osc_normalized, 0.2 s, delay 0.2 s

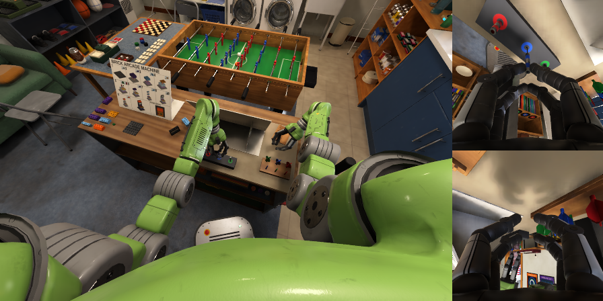R 476 -359 844, -17 63 -76, -97 -26 0, 17, tips 18 -17 147, 18 17 147, -18 17 146, -18 -17 146. L 461 -40 882, -25 -12 -96, 28 -96 4, 3, tips 18 9 147, 18 -10 146, -18 -5 146, -18 6 146. Base. Camera 99 -13 1548, 49 -8 -87, -16 -99 0

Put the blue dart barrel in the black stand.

[0.000, 0.000, 0.000, 0.000, 0.000, 0.000, 0.73, 0.000, 0.000, 0.000, 0.000, 0.000, 0.000, 0.000, 0.000, 0.000, 0.000, 0.000, 0.000, -0.002, -0.001, 0.024, 0.000, 0.000, 0.000, 1.00, 0.000, 0.000, 0.000, 0.000, 0.000, 0.000, 0.000, 0.000, 0.000, 0.000, 0.000, 0.000, 0.000, 0.000, 0.000]
